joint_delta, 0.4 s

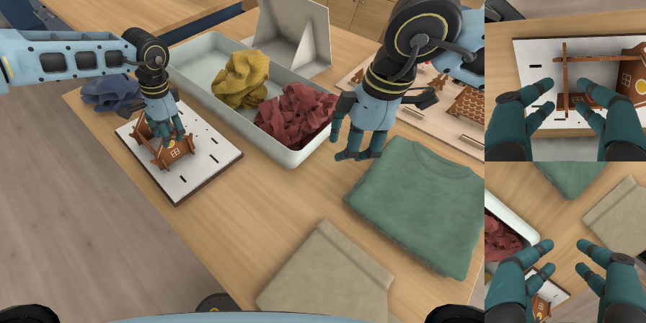R joints 94 58 -79 120 -81 101 63, 400 -202 240, 0 0 -100, -100 0 0, 28, tips 19 -22 132, 19 22 131, -19 22 131, -19 -22 131. L joints 109 32 -123 83 -70 76 83, 523 198 130, -7 7 -100, 76 65 -1, 28, tips 19 22 131, 19 -22 131, -19 -22 131, -19 22 131. Torso joints 731. Base. Head 0 55. Camera 127 0 580, 57 0 -82, 0 -100 0

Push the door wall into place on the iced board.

R500500500499500500500499t500501500i500500500m500500500r500500500 L519488533531481526312492t500495498i500507498m500506498r500493498 B500500500 E499500
